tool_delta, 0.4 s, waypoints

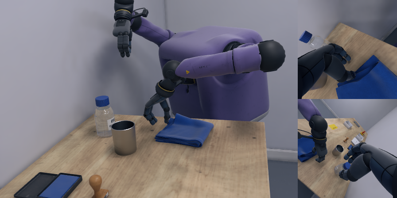R -96 196 1090, 0 100 0, -18 0 -98, 34, tips 17 16 105, 26 65 106, 7 65 106. L 4 436 994, 14 99 -7, 89 -15 -43, 34, tips 17 -16 105, 26 -65 106, 7 -65 106. Camera 478, -3 33 94, 100 8 0

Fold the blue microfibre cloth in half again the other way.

R500500500500500500499t500499500i500500500m500500500 L512507458516500500499t500500500i500500500m500500500
